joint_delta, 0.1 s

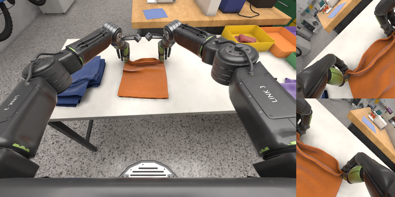R joints 87 4 -101 33 84 -51 26, 710 -78 35, -9 -1 -100, 99 13 -9, 2, tips 15 35 126, 22 51 126, 3 52 127, -13 47 121, -28 49 110. L joints 79 14 -78 46 60 -61 31, 698 124 35, -9 1 -100, -99 8 9, 3, tips 16 -38 124, 21 -56 126, 4 -56 125, -13 -51 122, -28 -53 110. Torso joints 349. Base. Head 0 55. Camera 97 0 506, 57 0 -82, 0 -100 0

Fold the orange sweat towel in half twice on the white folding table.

R488487504472500509486498t501519494i499491496m501494496r500500500l500500500 L494493501484497512494497t500489497i500506498m500503499r500500500l500501500
